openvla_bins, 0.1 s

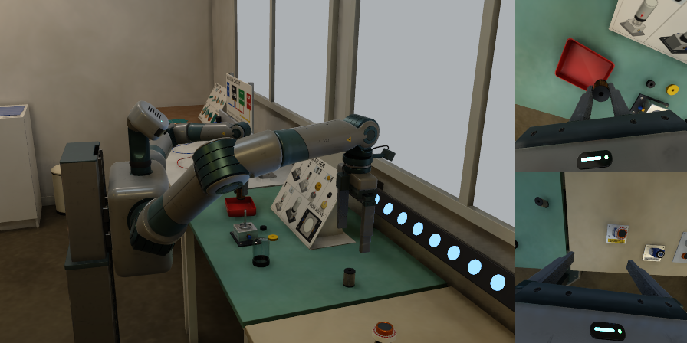R 232 154 1296, 0 95 31, 23 31 -92, 128. L -71 83 2234, 0 95 30, 74 21 -64, 36. Base. Camera 890, 0 -95 -31

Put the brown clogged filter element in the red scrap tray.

128 128 128 128 128 128 255 127 131 139 128 128 128 0 128 128 128
